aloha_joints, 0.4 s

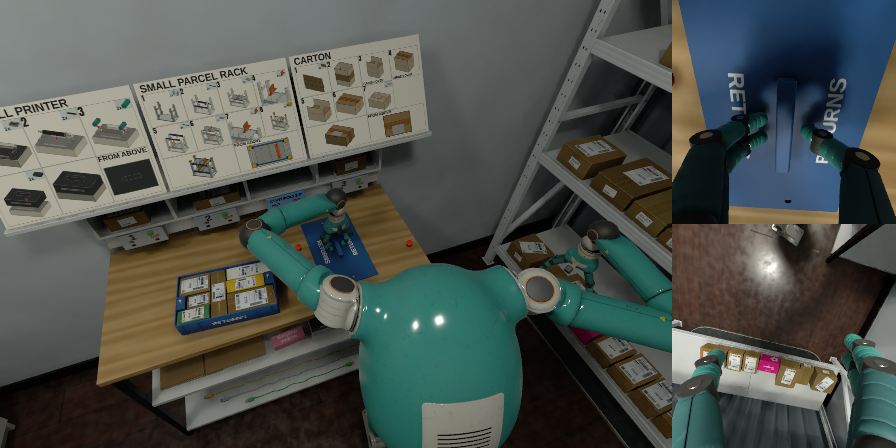R joints -42 64 66 130 -91 93 158, 199 -520 71, 0 0 -100, 87 50 0, 126, tips 0 -75 146, 12 74 147, -12 74 147. L joints 98 68 -73 109 -93 84 -14, 487 201 27, -1 2 -100, 22 -98 -2, 36, tips 0 27 146, 12 -26 146, -12 -26 146. Torso joints 386. Base. Camera -365 265 1084, 67 -5 -74, -11 -99 -3
[1.702, 1.190, -1.272, 1.909, -1.616, 1.468, -0.242, 0.29, 0.000, 0.027, 0.146, 0.012, -0.026, 0.146, -0.012, -0.026, 0.146, -0.735, 1.114, 1.158, 2.268, -1.583, 1.624, 2.753, 1.00, 0.000, -0.075, 0.146, 0.012, 0.074, 0.147, -0.012, 0.074, 0.147, 0.386, 0.000, 0.000, 0.000]

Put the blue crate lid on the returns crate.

[1.696, 1.193, -1.273, 1.916, -1.622, 1.464, -0.238, 0.21, 0.000, 0.022, 0.146, 0.012, -0.021, 0.146, -0.012, -0.021, 0.146, -0.735, 1.114, 1.158, 2.268, -1.583, 1.624, 2.753, 1.00, 0.000, -0.075, 0.146, 0.012, 0.074, 0.147, -0.012, 0.074, 0.147, 0.386, 0.000, 0.000, 0.000]
